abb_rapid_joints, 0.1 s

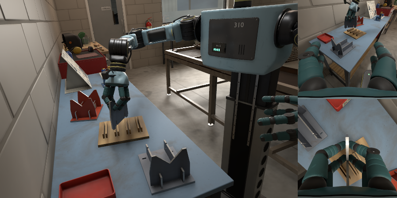R joints 76 56 -79 107 -105 71 -71, 535 -191 166, 33 20 -92, 52 -85 0, 0, tips 18 -7 130, 19 7 130, -19 7 130, -19 -7 130. L joints -31 41 37 122 123 -76 20, 366 265 234, 36 -90 -25, -93 -37 -2, 112, tips 19 66 131, 19 -66 131, -19 -66 131, -19 66 131. Torso joints 770. Base. Camera 821 435 477, -53 -75 -39, -79 60 -8
T_ROB_R: MoveAbsJ [76.4,56.3,-78.5,107.0,-104.8,70.6,-70.6], vmax, fine, tool0;
T_ROB_R: g_MoveTo 0.0;
T_ROB_R: Set_thumb [18.3,-7.3,129.5];
T_ROB_R: Set_index [18.6,7.0,130.1];
T_ROB_R: Set_middle [-18.6,7.0,130.5];
T_ROB_R: Set_ring [-18.6,-7.3,130.2];
T_ROB_L: MoveAbsJ [-31.0,41.0,37.3,122.1,122.7,-76.1,20.3], vmax, fine, tool0;
T_ROB_L: g_MoveTo 111.7;
T_ROB_L: Set_thumb [18.6,66.1,131.0];
T_ROB_L: Set_index [18.6,-66.2,131.0];
T_ROB_L: Set_middle [-18.6,-66.2,131.0];
T_ROB_L: Set_ring [-18.6,66.2,131.0];
Set_torso [769.6];
Set_base [0.0,0.0,0.0];

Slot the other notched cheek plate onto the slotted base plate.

T_ROB_R: MoveAbsJ [77.1,50.4,-79.7,110.6,-112.5,75.7,-48.8], vmax, fine, tool0;
T_ROB_R: Set_thumb [18.3,16.0,114.9];
T_ROB_R: Set_index [18.6,-28.9,102.1];
T_ROB_R: Set_middle [-18.6,-29.6,101.6];
T_ROB_R: Set_ring [-18.6,28.6,103.2];
T_ROB_L: MoveAbsJ [-31.1,40.9,37.4,122.1,122.7,-76.2,20.2], vmax, fine, tool0;
